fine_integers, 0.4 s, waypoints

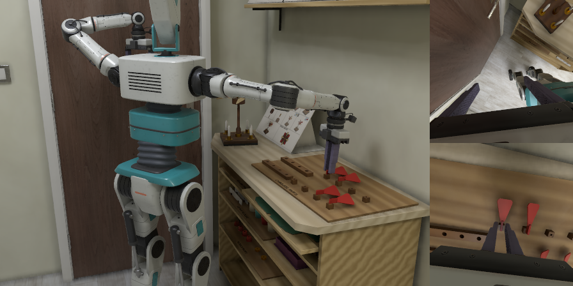R 273 -626 898, -6 5 -100, -59 -81 0, 20. L 262 326 1201, 0 0 -100, 0 -100 0, 128. Base. Camera -1308 -1155 1492, 79 53 -29, 56 -83 -1
27325,-62615,89768,-29598,9669,1039,2039,26236,32637,120062,-31414,-3,0,12800,0,0,0

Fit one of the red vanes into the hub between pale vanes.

27325,-62615,89568,-29677,9492,1141,2039,26227,32641,119963,-31416,-2,-2,12800,-9,2,-3
